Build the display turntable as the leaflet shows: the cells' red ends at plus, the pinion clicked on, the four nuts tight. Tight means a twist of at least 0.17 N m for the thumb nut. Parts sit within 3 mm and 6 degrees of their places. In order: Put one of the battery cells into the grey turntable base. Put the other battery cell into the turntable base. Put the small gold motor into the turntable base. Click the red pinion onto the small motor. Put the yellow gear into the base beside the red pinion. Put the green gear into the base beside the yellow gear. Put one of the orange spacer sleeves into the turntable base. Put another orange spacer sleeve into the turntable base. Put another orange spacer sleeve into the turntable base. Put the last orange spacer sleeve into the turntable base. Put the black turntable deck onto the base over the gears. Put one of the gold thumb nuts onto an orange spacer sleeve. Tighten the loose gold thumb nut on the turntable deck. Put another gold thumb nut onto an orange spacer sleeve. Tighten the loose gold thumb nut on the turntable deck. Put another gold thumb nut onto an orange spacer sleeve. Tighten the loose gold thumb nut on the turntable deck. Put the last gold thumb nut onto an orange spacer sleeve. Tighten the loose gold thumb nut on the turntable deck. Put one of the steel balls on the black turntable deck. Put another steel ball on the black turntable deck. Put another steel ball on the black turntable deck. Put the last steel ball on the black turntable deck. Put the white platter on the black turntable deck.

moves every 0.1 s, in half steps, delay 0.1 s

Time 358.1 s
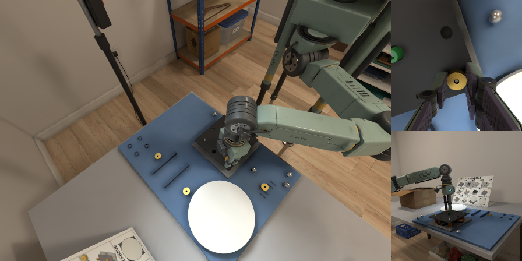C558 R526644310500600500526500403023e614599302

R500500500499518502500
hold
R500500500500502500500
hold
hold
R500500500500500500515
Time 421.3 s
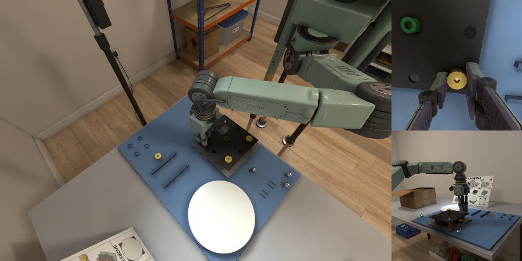C558 R506643331500600500427500432023e593577306

R500502500500612500500
R500502500500616500500
R500502500500618500500
R500502500500618500500
R500502500500616500500
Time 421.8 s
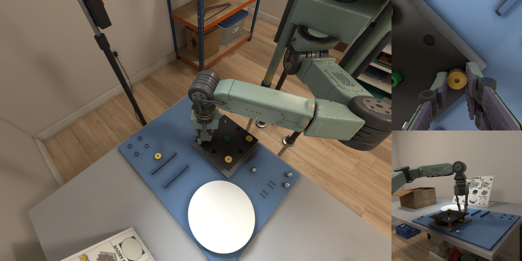C558 R506643331500600500403500525023e592586303

R500502500500616500500
R500502500500616500500e493538492
R500502500500616500500
R499502502500616500500
R499500502500616500500
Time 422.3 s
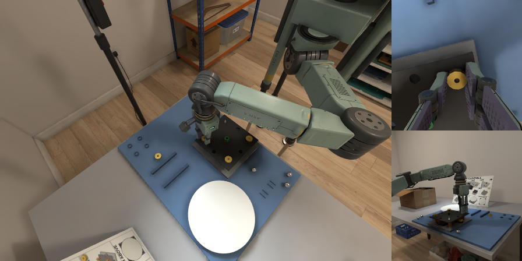C558 R506643331500600500471500596023e591594302

R499500502500614500500
R500500503500616500500e500502500
R500500503500618500500e502492501
R500500503500616500500
R500500503500616500500
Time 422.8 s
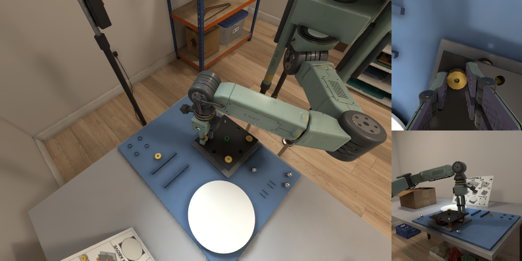C558 R506643331500600500566500575023e591596301

R500500503500616500500e500500500
R500500503500618500500e500484503
R500500503500618500500
R502500504500616500500
R501500506500614500500e496512499
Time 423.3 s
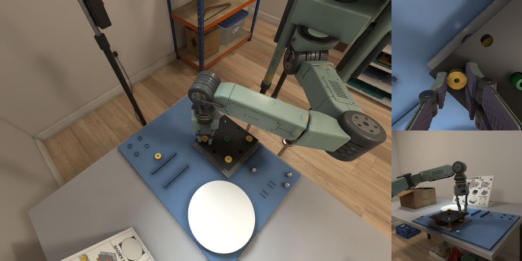C558 R506644330500600500598500482023e591597301

R502500504501616498500e502490501
R500500503501618498500
R502500501501616498500
R503500502500616500500
R503500502500616500500
